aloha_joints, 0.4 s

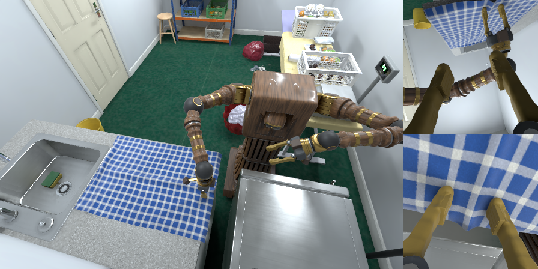R joints 117 37 51 75 -64 -75 -63, 561 -307 927, 0 0 -100, -100 0 0, 45. L joints 118 38 80 117 116 27 175, 418 -44 1109, 18 -85 -50, 98 20 1, 49. Torso joints 331. Camera 876 -213 1796, -58 -17 -79, -23 97 -4
[2.054, 0.670, 1.402, 2.039, 2.023, 0.476, 3.053, 0.49, 2.039, 0.653, 0.893, 1.309, -1.110, -1.310, -1.101, 0.45, 0.331]

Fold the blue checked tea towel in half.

[2.056, 0.670, 1.400, 2.038, 2.025, 0.475, 3.050, 0.49, 2.042, 0.656, 0.889, 1.313, -1.108, -1.308, -1.094, 0.36, 0.331]
